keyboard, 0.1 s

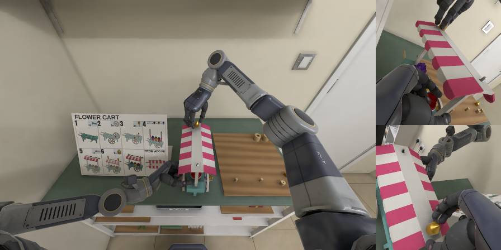R 36 353 416, 0 100 0, -77 0 -64, 34, tips 14 22 124, 24 71 125, 6 71 125, -10 40 66, -22 40 59. L 3 446 230, 96 26 -7, -8 0 -100, 17, tips 15 -24 124, 16 -69 126, 7 -44 74, -10 -40 66, -22 -40 59. Base. Head 0 41. Camera 608, 0 66 75, 100 0 0

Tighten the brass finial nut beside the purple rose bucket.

-
